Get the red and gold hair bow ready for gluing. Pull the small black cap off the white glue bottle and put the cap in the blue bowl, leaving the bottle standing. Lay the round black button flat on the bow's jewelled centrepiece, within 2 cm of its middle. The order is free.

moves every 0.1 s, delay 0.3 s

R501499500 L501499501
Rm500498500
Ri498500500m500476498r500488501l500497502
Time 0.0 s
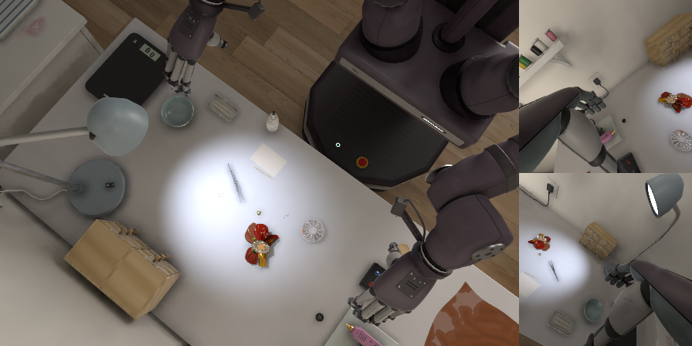C579 R467691343500600500440500420114t515476637i521609641m504609641r487610636l472611618e550613420 L554689234500600500560500580114t515524637i521391641m504391641r487390636l472389618e646615308

Ri496500500m501443479r501451491l498472508 L501499500
R501499501i495500500m502433452r502429464l501433494
Ri496500500m502455446r504440438l505424460
Rm502482463r503471451l507454439
Rl504487453
Rm500499495r500499492l502502483
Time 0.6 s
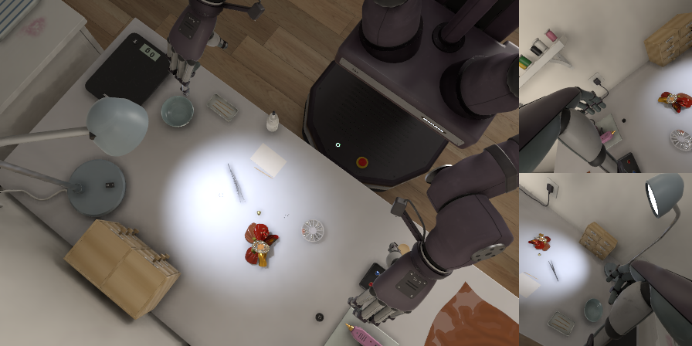C579 R467691342500600500440500420086t515475637i517609641m505543606r489547614l471559622e550613420 L554688234500600500560500580114t515524637i521391641m504391641r487390636l472389618e646615308

Rr500501493l501501495
Lm500502500
Rl500501497 Li498500500m500520499r500512501l500503502
Li496500500m500553482r501549491l498528508
Li495500500m502566459r502571464l501567494
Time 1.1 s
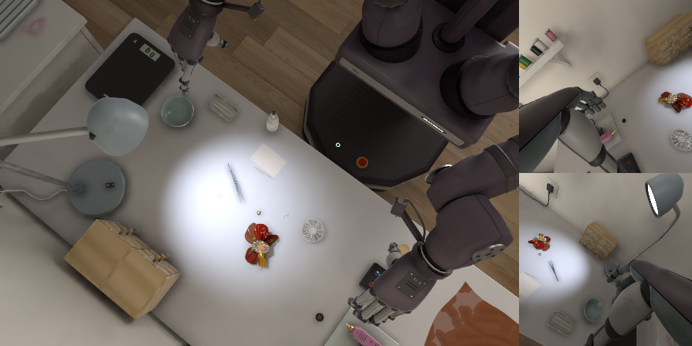C579 R467691343500600500440500420082t515475637i515609641m506535580r491532571l478531565e550613420 L554688234500600500560500580114t515524637i521391641m504391641r487390636l472389618e646615308

Li496500500m503550444r504560438l505576460
Lr503529451l507546439
Lr501506471l504513453
Lm500500494r500500490l502498483
Rt500501500i500499500 Lt500499500i500501500m500500498l501499494
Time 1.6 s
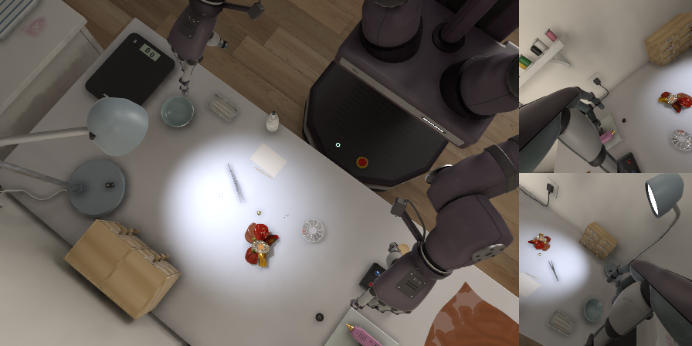C579 R467691343500600500440500420082t515475637i515609641m506535580r492533570l478532563e550613420 L554688234500600500560500580082t515525637i516391641m506463591r490467588l475467597e646615308

R503502501497500497500t500511502i500488500 L499502506502500502500t500489502i500512500
R506507503492501491500t500513502 L496506515504501504500t500494502i500503500
R508511504488502487500t500515502i500488500 L492512526507502508500t500487504i500513501m500500498r500500498l500499498
R509513504485502484500i500488500 L488518535510503510500t500496501i500505500m500500499r501500500l500499500
R509514503484502483500i500488500 L486522542512503512500t500491500i500511500l500500501
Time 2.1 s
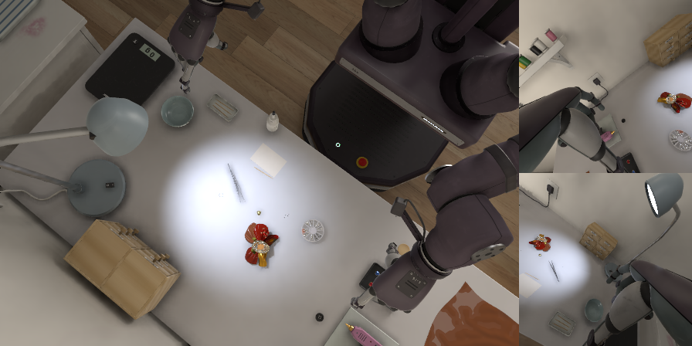C579 R467691343502600499440500420074t515480638i515602641m506535580r492533570l478532563e550613420 L554689235499600501560500580074t515520638i515397641m507465580r491468570l478469563e646615308

R510515502484502483500i500488494 L484524545513503513500i500510499m500500501r500500501
R511515502484502483500t500504498i500488487 L484523547513503514500t500493499i500511498
R512515503484502483500t500508496i500488483 L483522548513504514500t500493498i500512491
R511515503484502482500t500511491i500489488 L484522547513504514500t500490492i500513483
R510514503484502482500t500511486i500489495 L483523546514504514500t500489488i500511485
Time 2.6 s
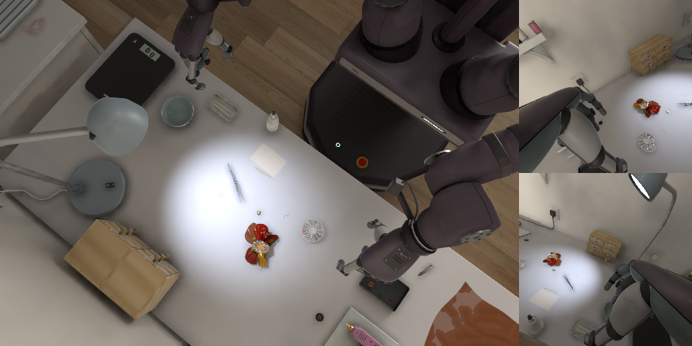C579 R472697343524595479438498422051t515493640i515582637m506535580r492533570l478532563e547614419 L547697251485598515563498577054t515507640i515411641m507465580r491468570l478468563e648615309

R510515503484501482500t499510485i500490499 L483525546514503514500t500490485i500504492
R511516503484502483500t499512490i500495500 L482527547514503514500i500501498
R511517503484502483500t500510495i501495500 L481527547514503513500t499498498i500501499
R512517503484502483500t501512499 L480527547513504513500t500495500i501507497m500500498r500500498l500500498
R511517502484502483500t501503500i501494498m500500498r500500499l500500499 L481526547513504514500t500498499i500501500m499500500r500500499l500500499
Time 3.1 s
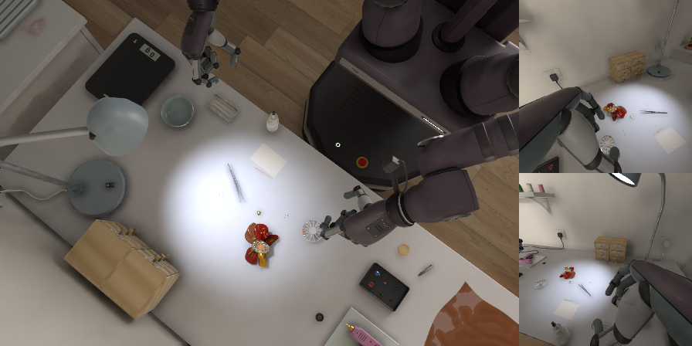C579 R477703343546579460435498424025t515510624i515564623m506535580r492533570l478532563e540615415 L538706270467588533568497574030t516492626i515427623m507465580r491468570l478468563e649615308

R512517502484502483500t500501500i500499500m501500500r500499500l500499500 L483525547513504514500t500494496i500503499m500500498r500500498l500500498
R512518501484502482500t500499500l500499500 L483525546514503514500t499501497i499496501m500500501r500500501l500500501
R513518501484502482500t500503500m500500501r500500501l500500501 L482525545514503514500t500501499
R513518500484502482500t500504499i500495498m499500499r500500499l500501499 L481526544514503514500t500503500e472525470
R513518499484502483500t501510497i502489495m500500496r500500497l500501497 L481526545514504514500
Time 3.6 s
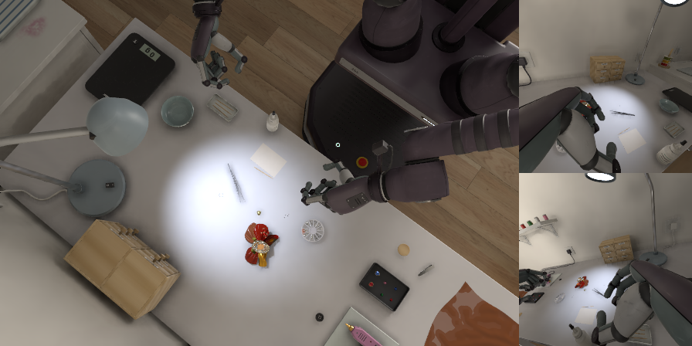C579 R482710343561556443433498426013t515520622i516560622m507535579r492532570l478531563e530620409 L529717290454573550572498569023t515486622i515431622m506465579r491468569l478468561e644619301

R515518498484502483500t500502499i500498499m500500499r500500499l500500499 L481527544513503513500
R517519497485502484500t500499501i499504502m500500502r500500501l500500501 L481529543511503511500
R521521494488501487500 L482528539507502508500
R526524489l500500501 L482526534
R529523485 L483522528502500502500
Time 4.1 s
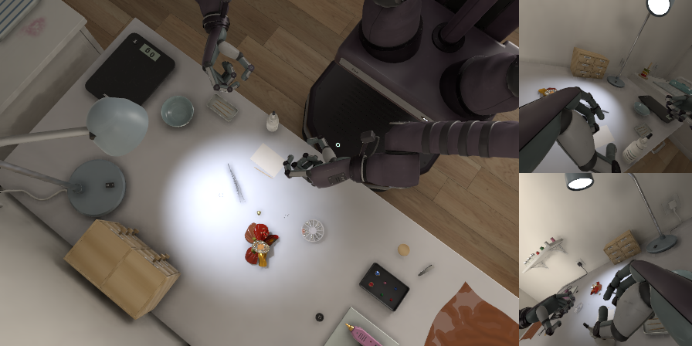C579 R488716342570526433431499428003t516527620i517555620m507535577r492532568l478532561e516629404 L520727309444553564575500566027t515489622i515428622m507465580r491468570l478468563e633629289

R528521483 L485519523
R521514486 L489513516
R513508491 L494508510
hold
L500500501
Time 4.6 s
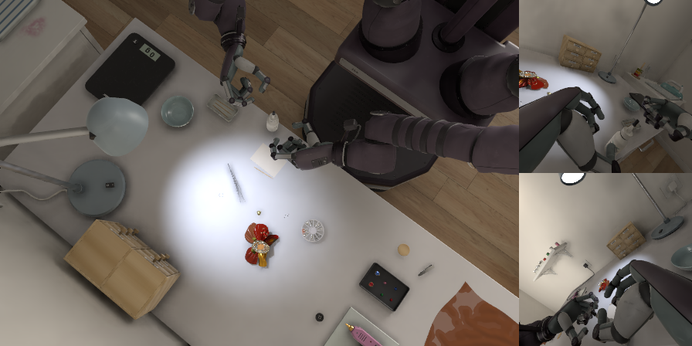C579 R498724337571513431430500429009t516524621i516560623m507535580r492532570l478532563e508637400 L512736321443547567576500565027t515489622i515428622m507465580r491468570l478468563e618639285

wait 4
L502498500
R502498500
L502498500
hold
hold
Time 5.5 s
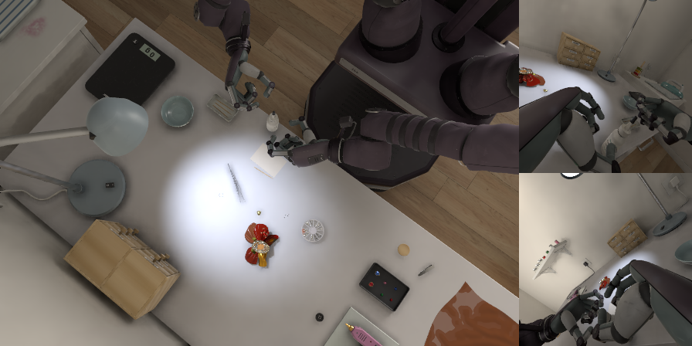C579 R500726336571514431430500428009t516524621i516560623m507535580r492532570l478532563e507638399 L511738323443547567576500565027t515489622i515428622m507465580r491468570l478468563e614641285

R504500498 L497503507
R508501496500501500500 L492507513499500500500
R511502494 L487510519t500499500i500501500
R512503493 L486511520
R510503494 L487510518t500497500i501503500m500500499r500500499l500500499e477508511
R508503495 L490509514t500499500i500500501m500500501r500500501l499500500
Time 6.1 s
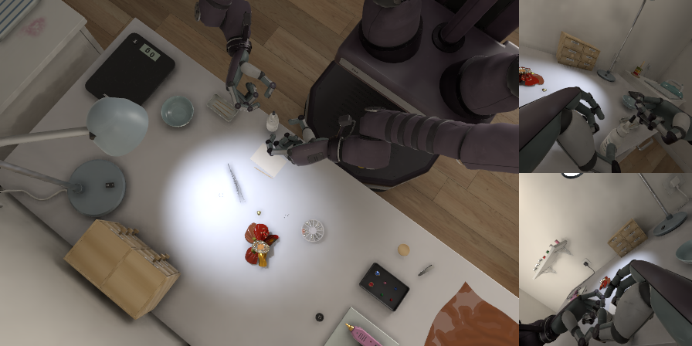C579 R501726335571514431430500429009t516524621i516560623m507535580r492532570l478532563e508637399 L510738324443547567576500565027t515489622i515427622m507465580r491468570l478468563e613641286

R505502497 L494505509
Lt500501500m500500501r500500501l500500501
L500500501
Lt500497500i500505500
R501499500 Lt500495500
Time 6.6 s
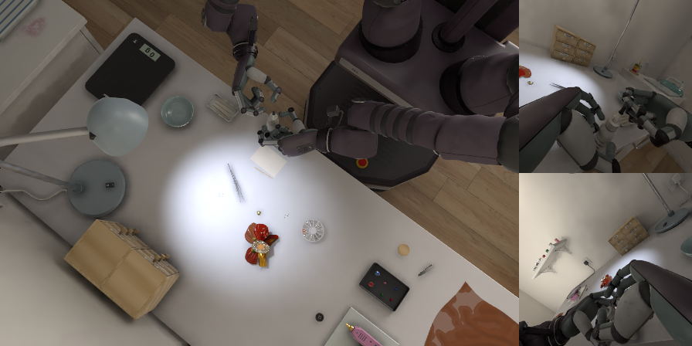C579 R504728333570514430430500429009t516524621i516560623m507535580r492532570l478532563e507638398 L504743331443547567576501565025t515487622i515429623m507465580r491468570l477468562e604644289

Li500506500
Li501506500
Lt501498500i501505500
Li501506500
Lt500503500i501506500
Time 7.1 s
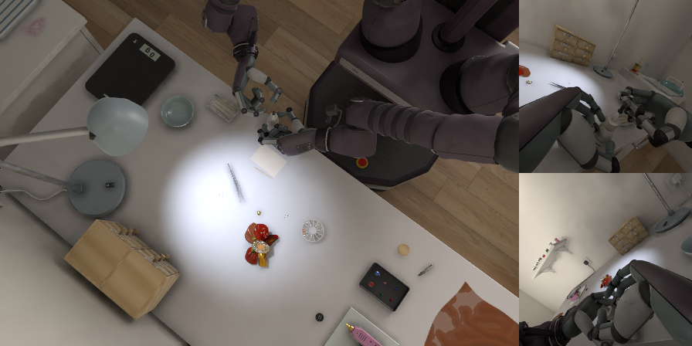C579 R504728333570514430430500429009t516524621i516560623m507535580r492532570l478532563e507638398 L504743331443547567576501565019t515483622i515433623m507465580r491468571l478468563e604645289

Lt499501500i500502499m500500499r500500499l500500499
Lt500495499i501504497m500500497r500500497l500499497
Lt501489498i501507495m500500496r500500496l500500497
Lt501489497i502509495m500500496r500500496l500500497
Lt501489497i502512495m500500496r500500496l500499497
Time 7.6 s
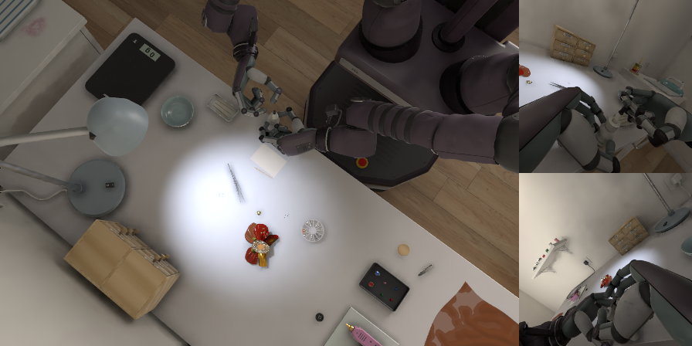C579 R504728333570514430430500429009t516524621i516560623m507535580r492532570l478532563e507638398 L504743331443547567576501565016t515484622i516441623m507465580r491468570l478468563e604645289

Lm500500496r500499496l500499497
Lm500500496l500499497
Lm500500496r500499497l500499497
Lm500500496r500499497l500499497
hold
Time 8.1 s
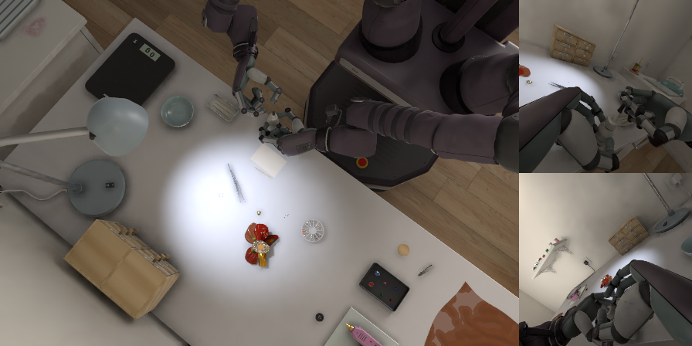C579 R504728333570514430430500429009t516524621i516560623m507535580r492532570l478532563e507638398 L504743331443547567576501565012t516479621i516440623m507465574r491467564l478467558e604645289

R502499497 Lm500499497r500499497l500499497
R504499491501500500500
R506499487t500502500i500498499
R508500486t501504499i501496498m500500497r500501498l500500498 Lm500498498r500498499l499499499
R508500489t500501500i500498500m500501500r499500500l499500500
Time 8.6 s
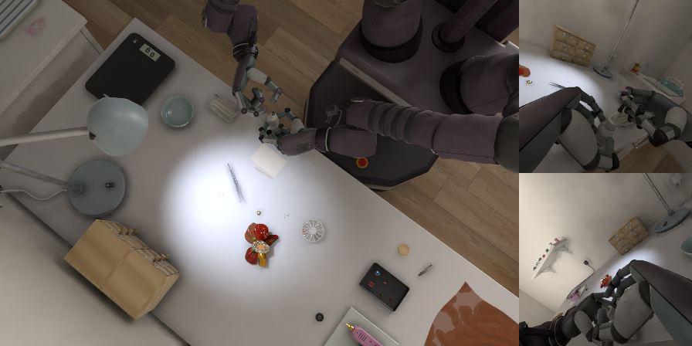C579 R504728332570514430429500429009t516524621i516560623m507535580r492532570l478532563e507638398 L504743331443547567576501565012t516479622i516439623m507465568r491466560l478466554e604645289

R506500493t500502499i500497499m500500499r500500499l500500499
Rt500498501i500501501m500500502r500500501l500500501
Rt500499500r500500501
Rt501503501i501496501
Ri500495500
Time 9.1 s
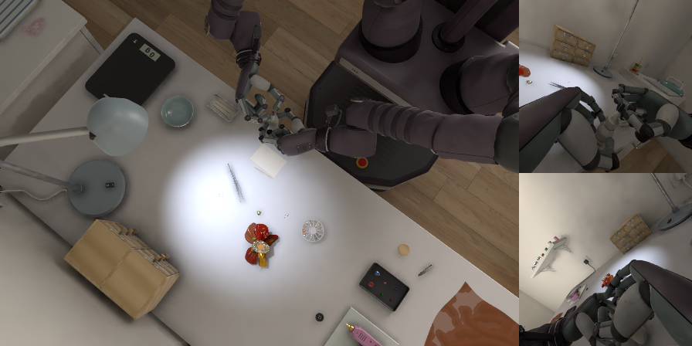C579 R507728328570514430430501429006t516526621i516558622m507535578r491532569l477532562e507637396 L504743331443547567576501565013t516479622i516439623m507462565r491464558l477464551e604645289

Rt501504500i500495500
Rt500503500i500495500
R501499500i501495500
Rt500502500i501494500
Rt500498499i500499499
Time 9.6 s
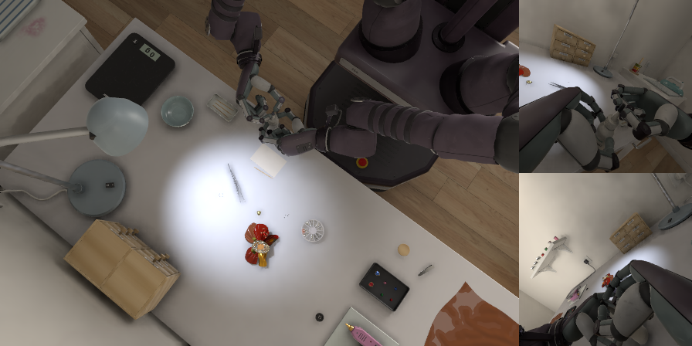C579 R507728328570514430430501429000t517529622i517554623m507535580r491532570l478532562e507637396 L504743331443547567576501565013t516479622i516439623m507462565r491464558l477464551e604645289

Rt500500499i500498498m500500499r500500499
Rt500503498i500496497m500500496r500500496l500501497
Rt500505498i501495497
R501498500t500505499i501494498m500500496r500500496l500500497
R502495501m500500496r500501496l500501497
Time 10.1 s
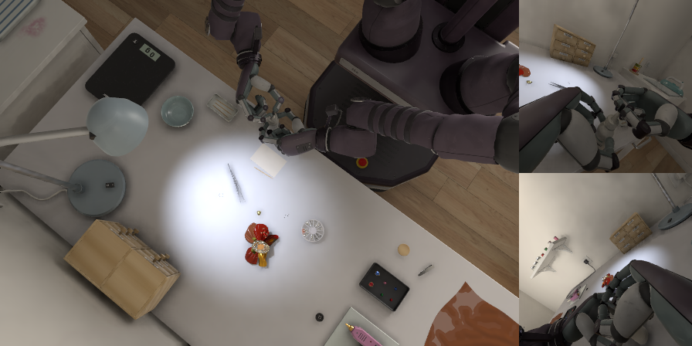C579 R507728328570514430430501429000t517529621i517551623m507535579r491532570l478532562e507637396 L504743331443547567576501565013t516479622i516439623m507462565r491464558l477464551e604645289

R502494501m500500496
Rt501505498i501494497m500500496r500501497l500501497
Rm500500496r500501497l500501497
Rm500500496r500501497
Rm500501497r500501497l500501497
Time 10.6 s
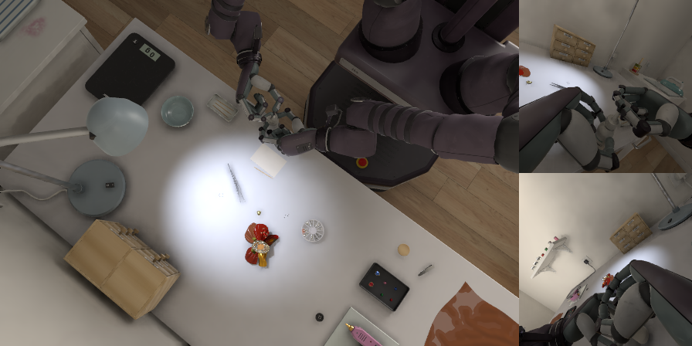C579 R507727328570514430430501429000t516531621i517549623m507535573r491533563l478533557e508637397 L504743331443547567576501565013t516479622i516439623m507462565r491464558l477464551e604644289

hold
Rm500502498r500502498l499501498
R500501500
R500503500t501504499i501496498
R500503500t500501500i500499499m500499501r500499500l501500500
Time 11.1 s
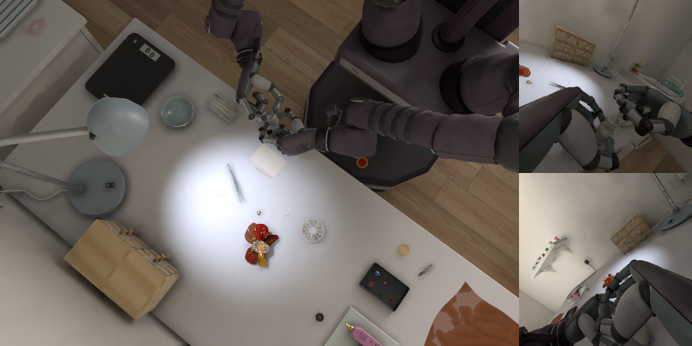C579 R507727328570514430430501429000t517531621i517549623m507536567r491535559l478535553e508636397 L504743331443547567576501565013t516479622i516439623m507462565r491464558l477464551e604645289

Rt500499500i500501500r500498501l501499501
Rt499496500i499503500
Rt499494502i499505500
Rt499491501i499511499m500499506r500499505l500498504
Rt500497500i499508500m500499507r500498507l500498506
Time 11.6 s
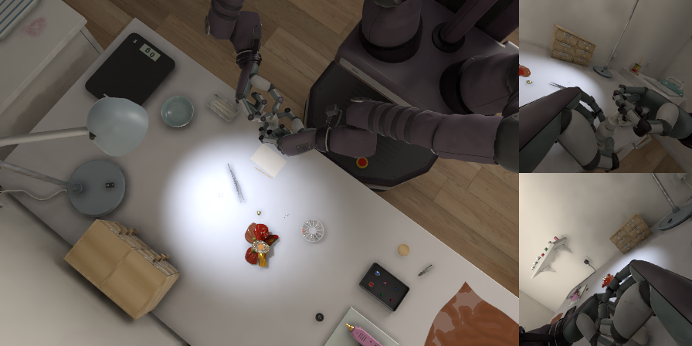C579 R506728328570514430430501429000t517531621i517549623m507536567r491535558l478535552e508637396 L504743331443547567576501565013t516479622i516439623m507462565r491464558l477464551e604645289

Rm500499509r500499507
R500498501500500501500t500500499i500503500m499500507r500499506l500499505
R494495508503498505500r500500504l500499504
R488492514506497509500t499495500i499505500m500501503r500500503
R485488517508496513500i499504500
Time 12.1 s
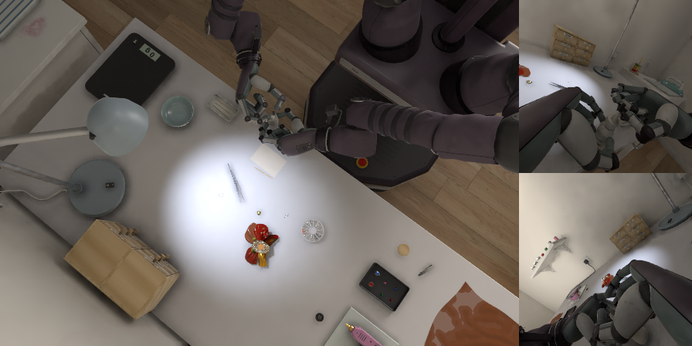C579 R506728328570514430430501429008t516524622i516560623m507535574r491533565l478532558e508637396 L504743331443547567576501565013t516479622i516439623m507462565r491464558l477464551e604645289

R487486515510495515500t499494500i499505500m500500501
R490485512510495516500t500495500i500505500
R493484510511495517500t500496500i500505500
R493484510511495517500t499495501i500505500
R494485509511495516500t500496501
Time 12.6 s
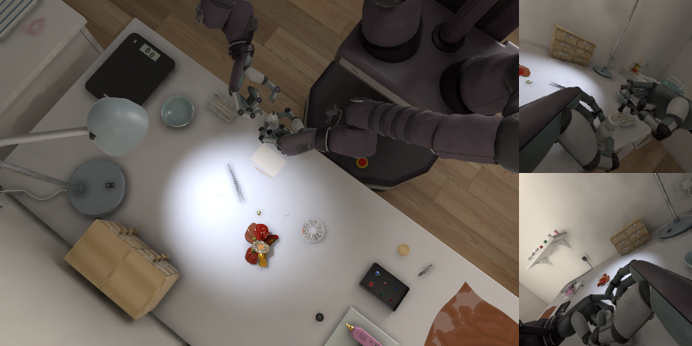C579 R502726332570528435432498426017t515519621i515565623m507535580r491533570l478531562e513632399 L504743331443547567576501565013t516479622i516439623m507462565r491464558l477464551e604645289

R496489507508496512500t500497500
hold
hold
hold
hold
